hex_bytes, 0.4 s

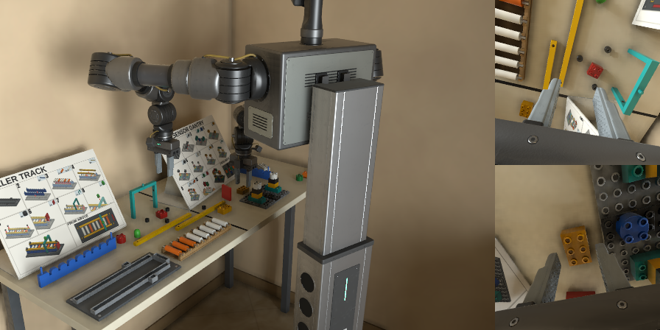R -6 809 1895, 0 100 0, 82 0 -57, 44. L -281 646 1606, 0 100 0, -84 0 55, 41. Base. Camera 855, 1 36 93, 100 -2 0

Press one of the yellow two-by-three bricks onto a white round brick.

8077F68777FD7FE81B992800800800800800800A09800800800
